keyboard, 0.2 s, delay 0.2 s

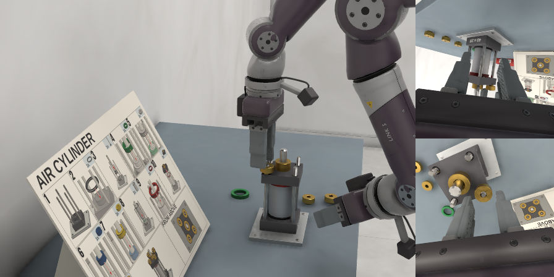R 105 479 1187, 1 100 -1, -39 0 -92, 35. L 223 545 1084, -44 57 69, -85 0 -53, 42. Base. Camera 633, 0 35 94, 100 -1 0

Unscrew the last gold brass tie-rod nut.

R> f1 x35
